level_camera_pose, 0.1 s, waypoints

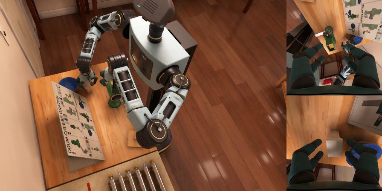R -245 1220 815, -5 99 9, -84 0 -54, 60, tips 19 -38 131, 19 38 131, -19 37 131, -19 -38 131. L -70 925 634, -13 96 25, -99 -12 -5, 53, tips 18 34 131, 19 -35 131, -19 -34 131, -19 34 131. Base. Camera 1301, 7 85 52, 100 -8 0
R439805454495599509416500446060t500500500i500500500m500500500r500500500 L483731408487596525401488495053t500500500i500500500m500500500r500500500 B500500500

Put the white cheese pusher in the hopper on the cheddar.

R439805454494599508417500445060m500501500 L487722383474582550412459522053m500499500
